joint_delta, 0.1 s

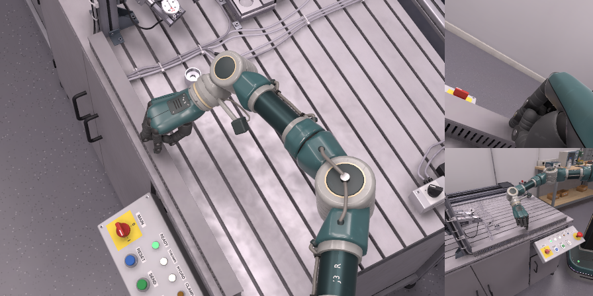R joints 57 87 -70 52 153 -73 -86, 448 -590 57, 19 25 -95, 77 56 30, 0, tips 21 44 81, 17 49 125, 6 43 75, -10 40 66, -23 38 60. Torso joints 578. Camera 215 21 1366, 8 -44 -89, -95 -29 6

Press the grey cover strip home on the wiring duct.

R514500507507463495512500t500501500i500501501m500500501r500500500l500500500
